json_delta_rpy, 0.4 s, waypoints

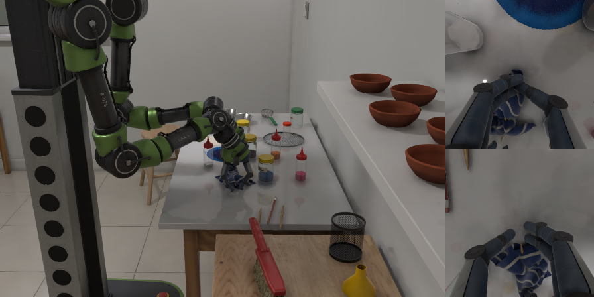R 446 58 31, 1 -6 -100, -99 -13 0, 13, tips 0 -16 145, 12 15 147, -12 15 147. L 425 243 22, 0 0 -100, 95 30 0, 0, tips 0 2 141, 12 -3 143, -12 -7 145. Base. Camera 507 -1347 728, -7 93 -37, 100 7 -1

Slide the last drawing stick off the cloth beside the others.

{"right": {"position": {"x": -0.4, "y": 6.0, "z": 0.0}, "rotation": {"roll": -0.7, "pitch": 0.0, "yaw": 1.1}, "thumb": {"thumb_x": 0.0, "thumb_y": 1.0, "thumb_z": 0.0}, "index": {"index_x": 0.0, "index_y": -0.7, "index_z": -0.1}, "middle": {"middle_x": 0.0, "middle_y": -0.8, "middle_z": -0.1}}, "left": {"position": {"x": -0.7, "y": 0.9, "z": 0.0}, "rotation": {"roll": 0.2, "pitch": -0.1, "yaw": -0.7}, "thumb": {"thumb_x": 0.0, "thumb_y": -12.2, "thumb_z": -6.4}, "index": {"index_x": 0.0, "index_y": 9.2, "index_z": -4.4}, "middle": {"middle_x": 0.0, "middle_y": 14.7, "middle_z": -7.1}}, "base": {"forward": 0.0, "left": -0.1, "turn_left": 0.0}}
